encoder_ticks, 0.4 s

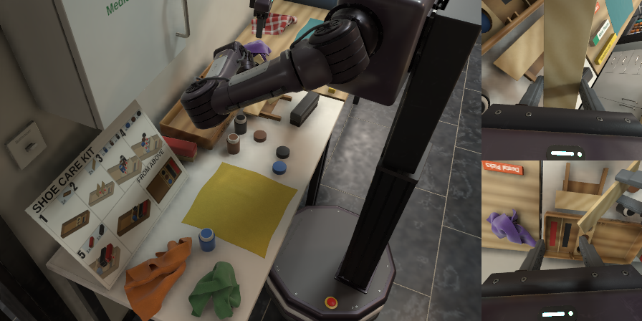R joints 93 53 -96 108 -82 -2 128, 471 -221 1022, 8 3 -100, -30 95 0, 56. L joints 59 27 -91 97 -44 -3 -72, 370 -102 896, -12 -64 -76, -59 -57 58, 57. Torso joints 817. Base. Camera -113 927 1781, 34 -58 -74, -87 -50 0
3108,2646,956,3276,1111,2023,3499,56,2720,2355,1012,3153,1544,2014,1234,57,817,0,0,2048

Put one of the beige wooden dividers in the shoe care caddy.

3170,2589,871,3290,1150,2053,3568,52,2634,2421,1049,3161,1662,2081,1232,53,820,0,0,2048
